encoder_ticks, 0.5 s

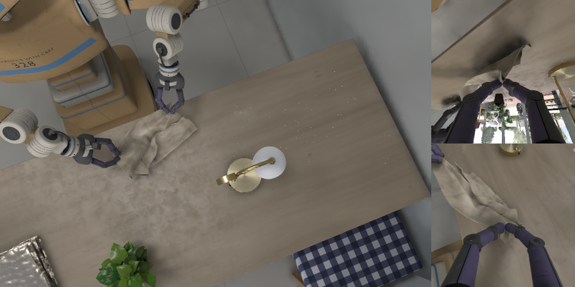R joints 130 -13 -119 59 -31 33 -147, 523 130 891, 26 53 -81, 91 -42 1, 0, tips 0 -5 147, 0 11 147. L joints 113 71 -69 119 -85 9 23, 445 349 893, 52 -28 -81, 49 87 0, 0, tips 0 7 147, 0 -10 148. Torso joints 282. Camera 772 382 1937, -16 6 -99, 36 93 0
3525,1899,689,2718,1694,2420,379,0,0,-5,147,0,11,147,3337,2861,1262,3402,1080,2152,2310,0,0,7,147,0,-10,148,282

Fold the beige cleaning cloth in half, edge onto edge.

3503,1889,646,2709,1745,2431,406,0,0,0,145,0,3,144,3292,2862,1267,3400,1095,2132,2303,0,0,-3,143,0,4,142,310
